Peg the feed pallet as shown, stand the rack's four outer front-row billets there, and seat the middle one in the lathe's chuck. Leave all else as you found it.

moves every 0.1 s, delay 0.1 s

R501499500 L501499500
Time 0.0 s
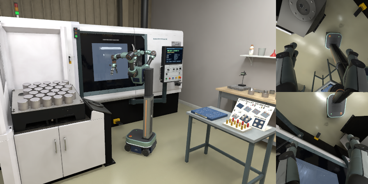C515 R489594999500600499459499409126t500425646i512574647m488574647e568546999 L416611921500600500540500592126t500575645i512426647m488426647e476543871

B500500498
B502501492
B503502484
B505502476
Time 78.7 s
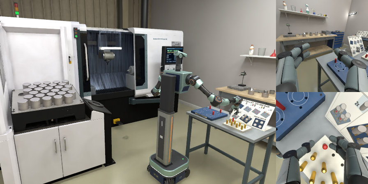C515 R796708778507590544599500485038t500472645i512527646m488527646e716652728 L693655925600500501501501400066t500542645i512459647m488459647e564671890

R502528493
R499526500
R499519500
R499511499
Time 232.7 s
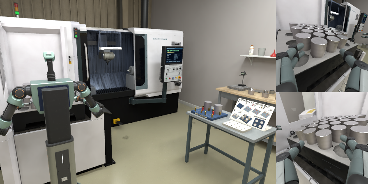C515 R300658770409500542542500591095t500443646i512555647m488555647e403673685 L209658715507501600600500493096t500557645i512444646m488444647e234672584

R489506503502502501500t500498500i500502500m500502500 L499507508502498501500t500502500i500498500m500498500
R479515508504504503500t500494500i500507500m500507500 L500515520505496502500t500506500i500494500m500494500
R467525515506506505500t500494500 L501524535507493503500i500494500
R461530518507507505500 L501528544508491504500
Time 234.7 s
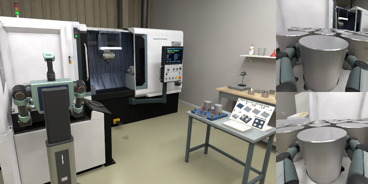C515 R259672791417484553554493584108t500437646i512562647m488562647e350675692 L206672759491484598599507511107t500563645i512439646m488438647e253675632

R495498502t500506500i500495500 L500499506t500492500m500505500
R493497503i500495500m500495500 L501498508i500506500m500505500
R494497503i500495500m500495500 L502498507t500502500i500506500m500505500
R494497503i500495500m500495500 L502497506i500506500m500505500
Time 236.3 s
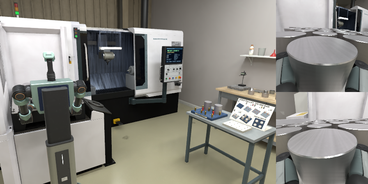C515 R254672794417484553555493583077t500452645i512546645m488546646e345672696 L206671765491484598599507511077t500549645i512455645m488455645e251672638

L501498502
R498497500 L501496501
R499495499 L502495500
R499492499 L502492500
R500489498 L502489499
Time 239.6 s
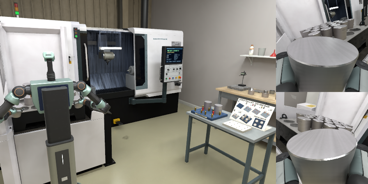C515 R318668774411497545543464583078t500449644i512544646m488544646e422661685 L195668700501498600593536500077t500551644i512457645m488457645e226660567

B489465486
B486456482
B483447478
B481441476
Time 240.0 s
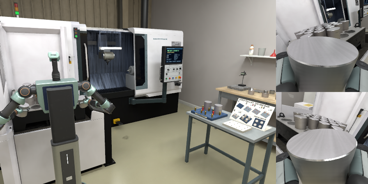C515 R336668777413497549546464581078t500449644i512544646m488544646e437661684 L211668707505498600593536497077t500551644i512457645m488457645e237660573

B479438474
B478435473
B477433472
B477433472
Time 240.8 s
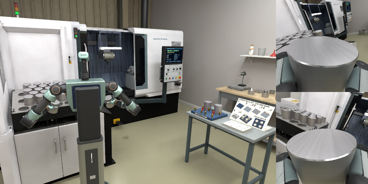C515 R416668783421497561558464573078t500449644i512544646m488544646e500661676 L282668734520498598592536483077t500551644i512457645m488457645e286660597

B486456482
B489465486
L495495492 B492474489
R498491494 B495484493
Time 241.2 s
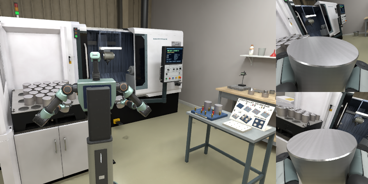C515 R445669783424497565562464570078t500449644i512544646m488544646e523661671 L308667741525498597591536478077t500551644i512457645m488457646e304660604

hold
B503495496
B508490490
B513482482
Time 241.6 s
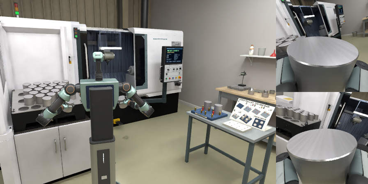C515 R451668782425497567563464569078t500449644i512544646m488544646e528661670 L314668742526498597590536476077t500551644i512457645m488457646e308660606

B517474476
B522467470
B526460464
L504491495498500502500 B530454458
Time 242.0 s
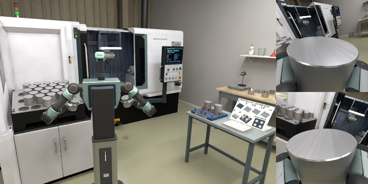C515 R467668789430497571567464565078t500449644i512544646m488544646e537662672 L327668757532498595589536471077t500551644i512457645m488457646e314660622

B532450454
B535445449
B536443447
R505494494499500498500 B537440445
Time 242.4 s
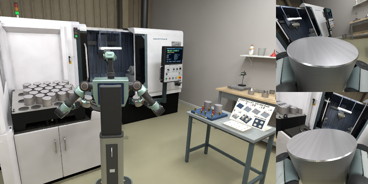C515 R503668800440497580575464555078t500449644i512544646m488544646e558661674 L361668787544498590584536459077t500551644i512457645m488457646e330660653

B540436442
B540435441
B540436441
B539437442
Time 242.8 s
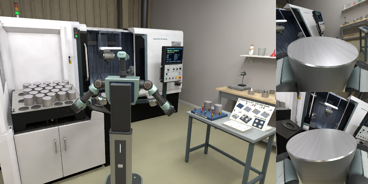C515 R551668806453497588583464543078t500449644i512544646m488544646e584661673 L408668816558498581576536446077t500551644i512457645m488457646e356660689

B538440444
B536442446
B534447450
B533449453
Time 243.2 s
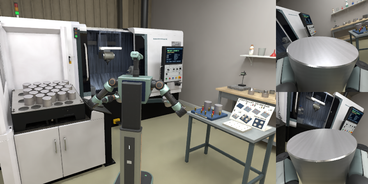C515 R598669805468497595589464529078t500449644i512544646m488544646e609661668 L460668837570499571567536435077t500551644i512457645m488457646e387660720

B529456459
B526460463
B522468470
B518473475
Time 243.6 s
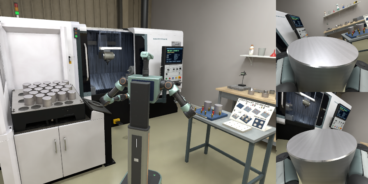C515 R634669798480497598592464518078t500449644i512544646m488544646e628661661 L500668848578499562558536427077t500551644i512457645m488457646e413660741

B512481482
B508488489
B504496495
B505499496
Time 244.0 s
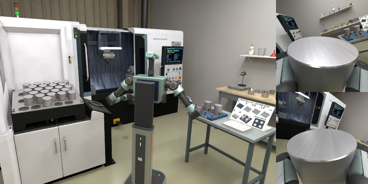C515 R650669794486497599592464512078t500449644i512544646m488544646e636661657 L519668850582498557554536424077t500551644i512457645m488457646e426660749

B512499492
B522497485
B531495478
B538493472
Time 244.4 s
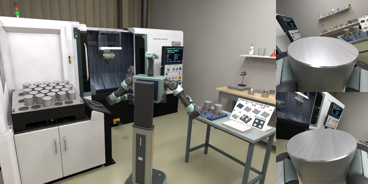C515 R652667794488497599593463510078t500449644i512544646m488544646e637661659 L522667853583498556552536423077t500551644i512457645m488457646e430660755

B546491467
B553490462
B559489458
B563488454
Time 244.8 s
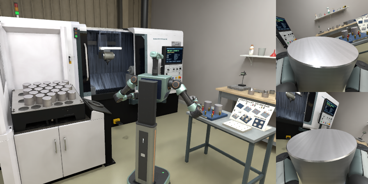C515 R672668798497497600593464502078t500449644i512544646m488544646e644662665 L549668869588498548545536418077t500551644i512457645m488457646e446660779

B566487452
B571486449
B573485448
B573485447
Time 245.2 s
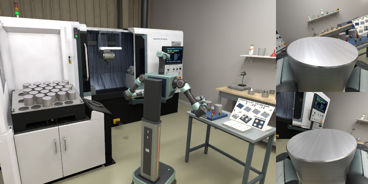C515 R701668800511497599593464489078t500449644i512544646m488544646e655661671 L588668887593498536534536413077t500551644i512457645m488457646e474660811

B572485448
B570486449
B568486450
B564487453
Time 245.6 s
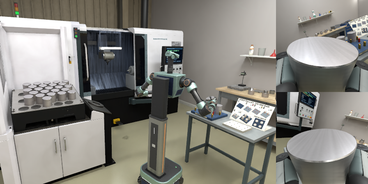C515 R733668797525497597590464476078t500449644i512544646m488544646e668661677 L635668901598498521520536409077t500551644i512457645m488457646e511660842

B561488456
B554490461
B549491464
B542493470
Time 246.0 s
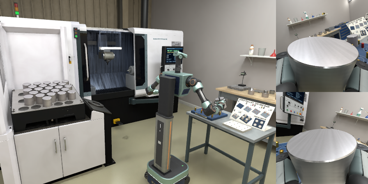C515 R760669791537497593586464464078t500449644i512544646m488544646e680661680 L675668906600499509509536407077t500551644i512457645m488457646e544660864

B534494476
B525496482
B516497488
B508499494
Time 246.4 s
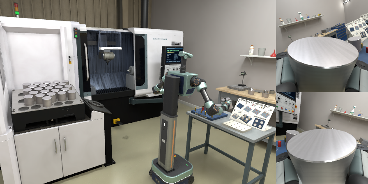C515 R775669786544497590583464458078t500449644i512544646m488544646e687661681 L699668907600499501502536407077t500551644i512457645m488457646e565660875

hold
hold
hold
hold
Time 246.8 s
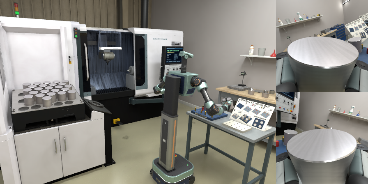C515 R776668785545497589583464457078t500449644i512544646m488544646e688661681 L701668906600498500501536407077t500551644i512457645m488457646e568659876

hold
hold
hold
hold
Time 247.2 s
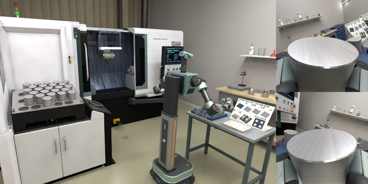C515 R776668785545497589583464457078t500449644i512544646m488544646e688661681 L702668907600499500501536407077t500551644i512457645m488457646e568660876

hold
hold
R490494506501499502500 L501494487498501500500
R483495516501497504500 L507496475496503501500
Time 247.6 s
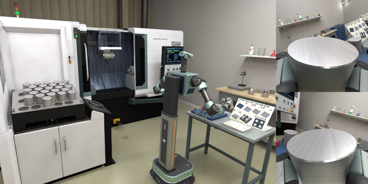C515 R776668785545497589583464457078t500449644i512544646m488544646e688661681 L701668907600498500501536407077t500551644i512457645m488457646e568660876

R474497526501495507500 L513497463493505502500
R470499530500494508500 L514498459492506503500
R465500535500494510500 L517498452491507503500
R464499538500493511500 L519499449491507504500
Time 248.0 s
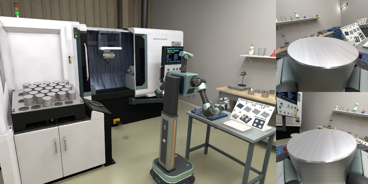C515 R768670796540497592588473461078t500449644i512544645m488544646e682670691 L708669894600497495496527404077t500551644i512457645m488457646e575670865

R464499540500493511500 L521498447490507504500
R465499540501493511500 L522499446490507504500
R467500540501493511500 L522501448490508504500
R469502537500493510500 L521502452491507504500
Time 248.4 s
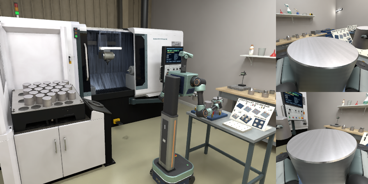C515 R755673813532499595594488468078t500449644i512544645m488544646e670680711 L718672873599499486486512402077t500551644i512457645m488457646e588680844

R475508529500495508500 L516508462493506503500
R481515519500496505500 L511515473495504503500
R488521508 L504521484
R492523502 L501523492499501501500
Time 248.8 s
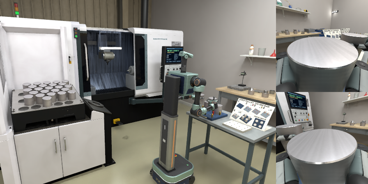C515 R746680826525500597597499475078t500449644i512544645m488544646e662683727 L726679858598500478478501402077t500551644i512457645m488457646e600683828

R496519499498500501500 L498520496500501501500
R497514499 L497516498
R497504499 L497505498501501503500
R497497498497499500500
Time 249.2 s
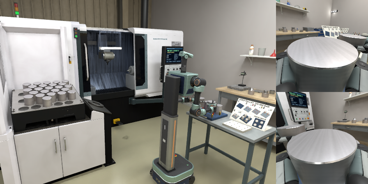C515 R745691827525500597597500475078t500449644i512544645m488544646e661683729 L727690856597499477477500403077t500551644i512457645m488457646e601683827

L497492498501500503500
R497491498497500500500
hold
hold
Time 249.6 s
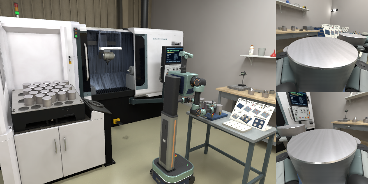C515 R745692827524502597597500476078t500449644i512544645m488544646e661683729 L727691856597501477477500403077t500551644i512457645m488457646e601683827

R497497498 L497497499
R497501499 L498501499
R498505499497499500500 L498505499
R498504499 L498504499501500502500
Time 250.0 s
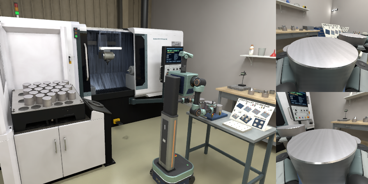C515 R745693827524502597597500476078t500449644i512544645m488544646e661683729 L727693856597501477477499403077t500551644i512457645m488457646e601683827

R498504499 L497504499
R497505498 L497504499
R497506498 L497507498
R497511498 L497511498
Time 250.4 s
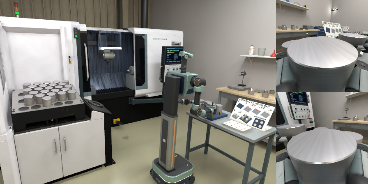C515 R745698828524502597597500476078t500449644i512544645m488544646e663683730 L727698856597501477477500403077t500551644i512457645m488457646e602683828

R497513498498500501500 L497513498
R498514499 L497512499
R498510499 L497509499
R497506499 L497506498
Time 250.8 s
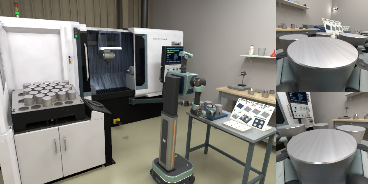C515 R745706828524503597597501476078t500449644i512544645m488544646e664683730 L727705856597501477477500403077t500551644i512457645m488457646e603683829

R496502498498500500500 L498503498
R496501498 L497502497
R496501498 L497500498
Rt500538492i500470495m500470495
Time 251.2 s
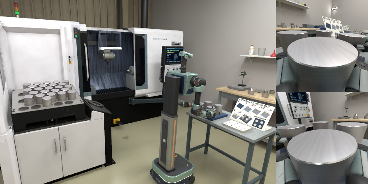C515 R745709828524502597597500476073t500453644i512543646m488543646e665683731 L728709856597501477477500403077t500551644i512457645m488457646e605683830

hold
hold
R498494499 L498494499
hold
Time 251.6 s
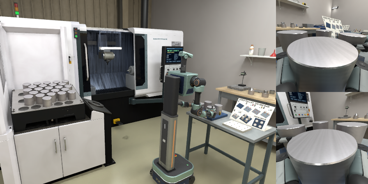C515 R745709828524503597597500476074t500452644i512543645m488544645e665683731 L727709856597501477477500403077t500551644i512457645m488457646e605683830

hold
hold
R497493498 L497493498
hold
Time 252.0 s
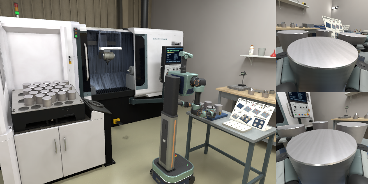C515 R745709828524503597597500476074t500452644i512543645m488543645e665683731 L728709856597502477477500403077t500551644i512457645m488457646e605683830

Rt500541491
hold
hold
R497493498 L497493498
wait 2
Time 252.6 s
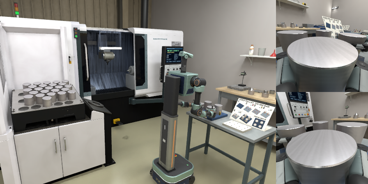C515 R745708828524503597597501476072t500453644i512542645m488542645e665683731 L727709856597501477477500403077t500551644i512457645m488457646e604683830

hold
R497497499500500500500t500525497i500482498m500482498 L497497499500500500500t500477499i500516499m500516499
Rt500504500i500497500m500497500 Lt500496500i500503500m500503500
R497497498499500500500t500499500i500501500m500501500 Lt500501500i500499500m500499500
Rt500499500i500502500m500502500 Lt500501500i500498500m500498500
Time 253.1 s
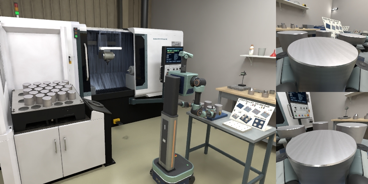C515 R745708828524502597597501476075t500451644i512543645m488543645e665683731 L727709856597500477477500403079t500553644i512456645m488456646e605683830

Rt500499500i500502500m500502500 Lt500501500i500497500m500497500
Rt500498501i500507501m500507501 Lt500503501i500493501m500493501
Rt500494501i500511501m500511501 Lt500506501i500489501m500489501
Rt500494502i500511501m500511501 Lt500506501i500489501m500489501
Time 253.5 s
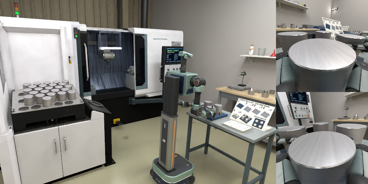C515 R745707828524502597597500476086t500445644i512548645m488548645e665683731 L727708856597500477477500403088t500557644i512451646m488451646e605683830

Rt500495502i500508501m500508501 L499501499t500502501i500492500m500492500
Rt500500501 Lt500497501i500498500m500498500
Rt500504500 Lt500495500i500502500m500502500
R499500500i500499501m500499500 Lt500496500i500504500m500504500
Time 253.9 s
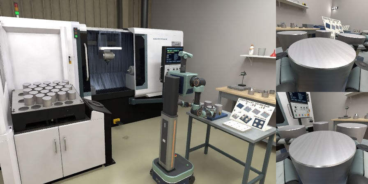C515 R745708828524503597597500476103t500440646i512560646m488560647e665683731 L727708856597501477477500403101t500560646i512441646m488441646e605683830

Ri500498501m500498500
Ri500497501m500497500 Li500503500m500503500
Ri500496500m500497500
Ri500496500m500497500
Ri500496500m500497500
Ri500497500 Li500501501
Rm500498500
Lm500500501
hold
Rm500499500
L499498500
R498498498i500499500 L499497500
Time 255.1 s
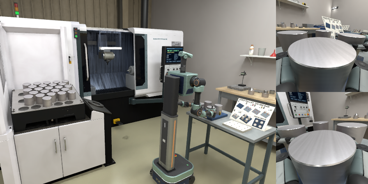C515 R745708828524503597597500476094t500444645i512555647m488555646e665683731 L727708856597501477477500403095t500557645i512445647m488444647e605683830

R498494497 L498491501
R498483497 L498480501
R500470497m500501500 L497468502i500499499m500500499
R503457494500501499500i500501500 L495455506501499500500
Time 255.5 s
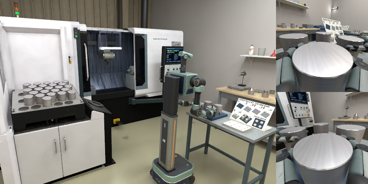C515 R745704827524503597597500476094t500444645i512555647m488555646e664683730 L727703856597501477477500403094t500557645i512446647m488445647e604683830

R509450490501502499500 L494449515501498500500
R517451482501504500500 L492452526500497500500i500499500
R525456476501505500500 L491458536499495500500
R529459473501506500500 L489461540500494499500
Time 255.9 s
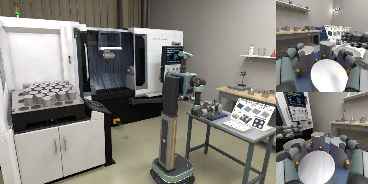C515 R750685821528503596596500472095t500443645i512555647m488555647e665682725 L724685864598502480480500402095t500557645i512444646m488445646e599683833

R530459472502506499500 L488461541500494499500
R529460472502506499500 L488461541500494499500
R527463474502506499500 L489463540500494499500
R524468477501506500500 L490468535500495499500
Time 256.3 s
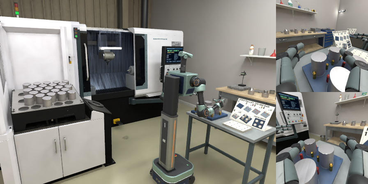C515 R762669810535501594594500465095t500443645i512555647m488555647e676679710 L720669881599502488488500401095t500557645i512444646m488445646e592680850

R520473480501505500500 L491473529500496499500
R515480485501504499500 L493479520500496499500
R509487490 L495487512
R503493495 L497494505
